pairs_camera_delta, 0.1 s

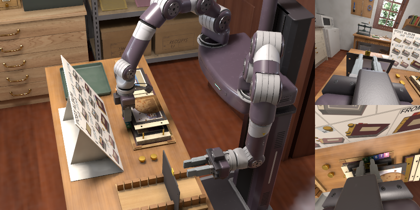R -120 45 1839, -1 78 63, -27 -61 75, 18. L 101 204 1514, -97 16 -20, -26 -62 74, 28. Base. Camera 2129, 2 -78 -63

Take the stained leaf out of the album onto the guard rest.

R: position x=-7 y=-17 z=+21 rotation rx=+0.8 ry=-0.1 rz=+0.2 grip=-18 | L: position x=+0 y=+0 z=+0 rotation rx=+0.1 ry=+0.0 rz=+0.0 | base forward=+0 left=+0 turn_left=+0.0
